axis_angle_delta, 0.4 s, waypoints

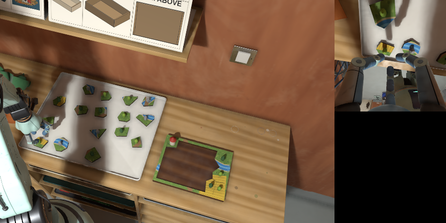R 319 227 88, 0 -1 -100, -31 -95 1, 30, tips 0 -23 147, 21 11 146, -20 12 147. Base. Camera -83 -381 1200, 51 10 -85, 27 -96 4

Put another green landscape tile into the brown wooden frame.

position: -0.3 1.2 -0.9; rotation: 0.32 0.00 -0.95 1.6; thumb: 0.0 0.0 0.0; index: 0.0 0.0 0.0; middle: 0.0 0.0 0.0
base: 0.0 0.0 0.0
